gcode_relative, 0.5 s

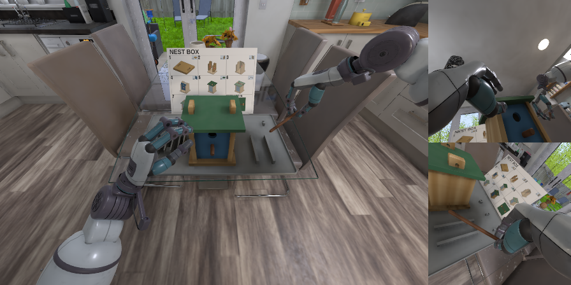R 728 -296 148, 3 1 -100, 76 65 3, 5, tips 21 44 153, 30 69 154, 5 69 155. L 550 76 187, 65 -76 0, 0 0 -100, 33, tips 21 -31 153, 30 -85 155, 6 -85 155. Base. Head 0 46. Camera 258 0 469, 70 0 -72, 0 -100 0

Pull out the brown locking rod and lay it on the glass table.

T1 G91 G1 X30.8 Y-11.8 Z-31.5 A-0.2 B-1.0 C19.7 S0.0
T1 M100 (thumb) 0.9 -0.7 0.5
T1 M100 (middle) 0.3 -1.3 -0.4
T2 G91 G1 X0.0 Y0.0 Z0.0 A0.0 B0.0 C0.0 S33.4
